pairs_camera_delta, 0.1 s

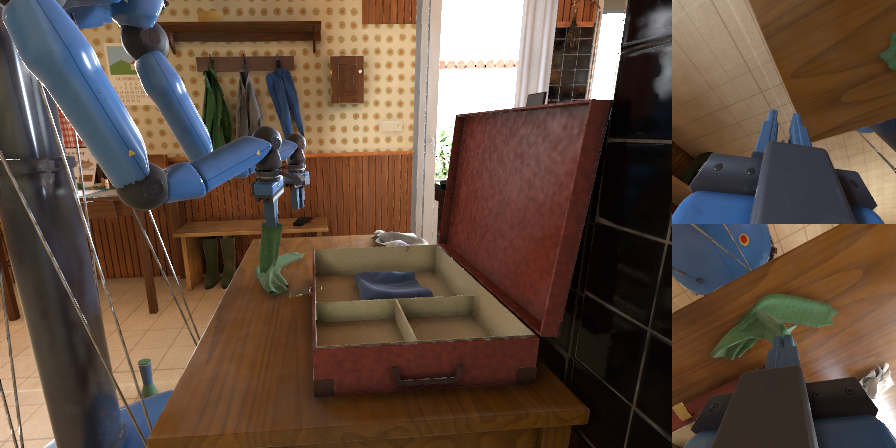R -178 -6 1035, -1 92 40, 18 -39 90, 3. L -142 -70 1383, 2 97 25, -50 22 -84, 20. Base. Camera 388, -2 -97 -24

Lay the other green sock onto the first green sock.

R: position x=+1 y=+9 z=+20 rotation rx=-0.6 ry=+4.1 rz=+0.1 grip=+2 | L: position x=+0 y=+0 z=+0 | base forward=+0 left=+0 turn_left=+0.0
